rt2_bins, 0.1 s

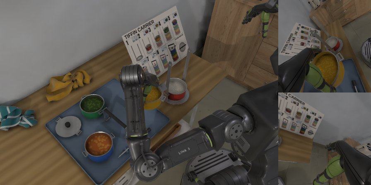R 339 -121 353, 0 0 -100, 100 0 0, 96, tips 15 -12 123, 21 106 124, 4 106 125, -13 107 122, -28 104 102. L 302 398 197, 1 1 -100, -62 79 0, 96, tips 15 13 122, 22 -115 119, 4 -113 122, -12 -110 120, -28 -104 103. Base. Camera -247 676 900, 61 -26 -75, -40 -91 -1

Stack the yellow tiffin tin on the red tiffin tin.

0 128 128 128 128 128 128 0 128 128 128 128 128 128 128 128 128 128 128 128 128 128 128 123 123 141 129 129 143 0 128 128 128 128 128 128 128 128 128 128 128 128 128 128 128 128 128 128
